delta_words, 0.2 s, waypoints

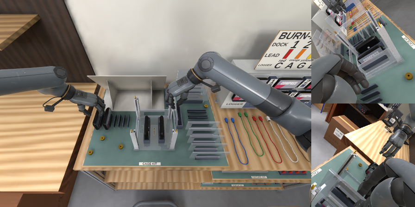R 85 490 381, -2 100 -3, -99 -2 -14, 1, tips 17 38 124, 24 56 125, 6 54 124, -13 52 120. L -290 562 386, 0 100 -1, -99 0 -17, 33, tips 16 -22 124, 26 -72 125, 6 -71 125, -15 -72 121. Base. Head -1 52. Camera 774, 0 78 62, 100 0 0

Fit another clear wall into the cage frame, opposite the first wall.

R down 5 close 1t503521492i499488495m500497498r500496498 L right 0 open 1t500500500i500500500m500499500r500500500 B500500500
